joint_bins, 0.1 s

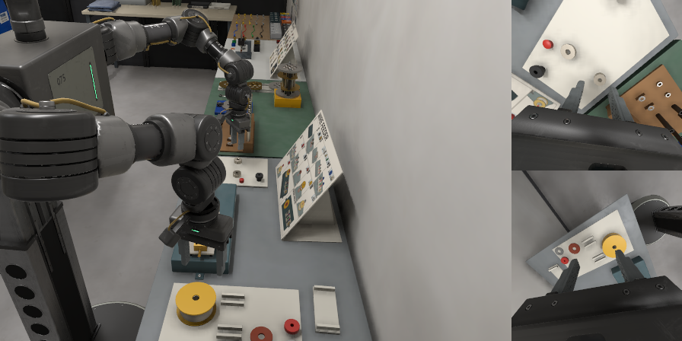R joints 112 41 -119 113 -71 10 -96, 485 -300 1113, 0 0 -100, -97 24 0, 66. L joints 92 60 -123 95 -59 -1 -21, 461 486 952, 0 -1 -100, -57 82 0, 45. Torso joints 881. Camera 613 -855 1705, -5 84 -54, 100 8 4

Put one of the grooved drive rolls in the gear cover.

128 128 128 128 128 128 128 154 122 126 128 122 134 128 124 105 128
